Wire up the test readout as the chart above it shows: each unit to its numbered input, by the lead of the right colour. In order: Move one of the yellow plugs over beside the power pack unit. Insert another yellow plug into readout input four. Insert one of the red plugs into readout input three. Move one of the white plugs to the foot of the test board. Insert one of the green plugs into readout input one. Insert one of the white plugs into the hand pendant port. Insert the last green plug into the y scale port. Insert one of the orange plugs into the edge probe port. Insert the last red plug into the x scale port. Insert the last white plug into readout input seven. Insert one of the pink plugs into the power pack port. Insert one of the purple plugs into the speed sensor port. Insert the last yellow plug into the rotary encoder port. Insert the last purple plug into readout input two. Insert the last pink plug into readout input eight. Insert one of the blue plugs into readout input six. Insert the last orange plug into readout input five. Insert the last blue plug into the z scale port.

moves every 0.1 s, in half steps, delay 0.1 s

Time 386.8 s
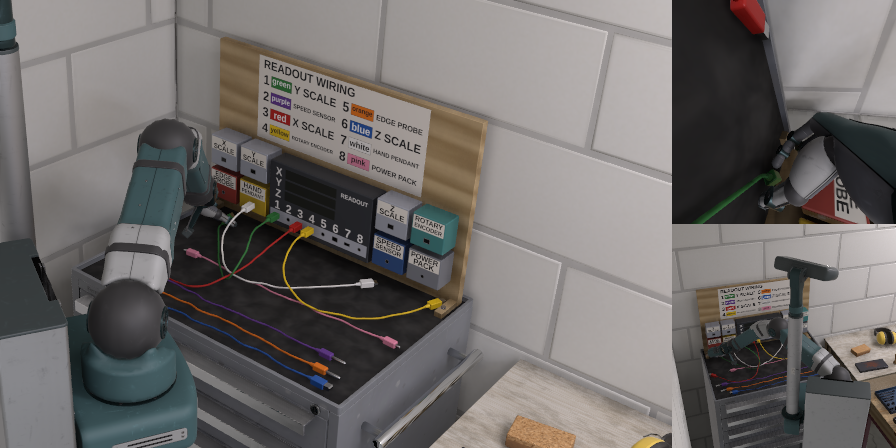C529 R456780757554571545437499577019t512507625i521543618m505540564e444687643

Rt501510500
Rt501509500
Rt501510500
Rt501511500
Rt501511499i499497498
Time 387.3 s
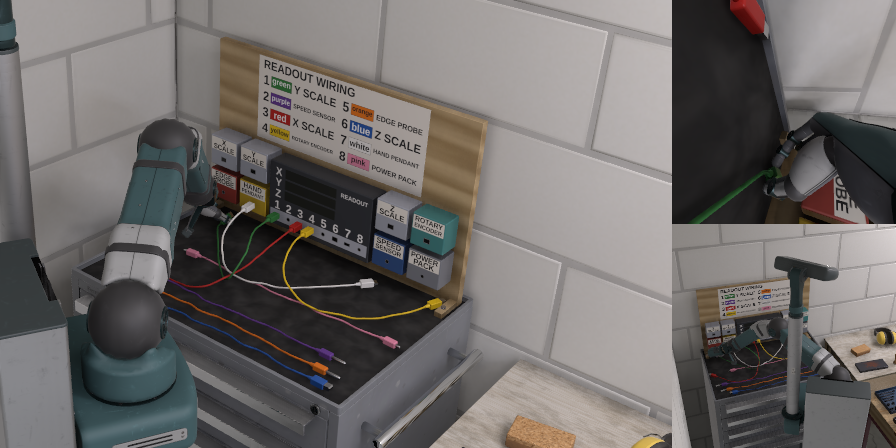C529 R456780757554571545437499577009t513519625i521545619m505540564e444687643

Rt502511499i499496497
Ri499494496
hold
hold
R499500496
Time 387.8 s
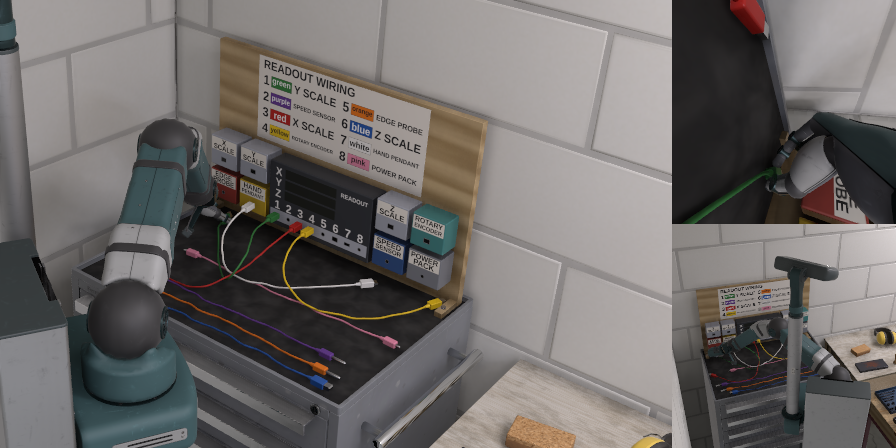C529 R456780757554571545437499577006t512521625i520544617m505540564e444687643

R497500492500498498500
R496500485500496496500
R497500479501496494500
R497498477501496494500
R499500478500496496500
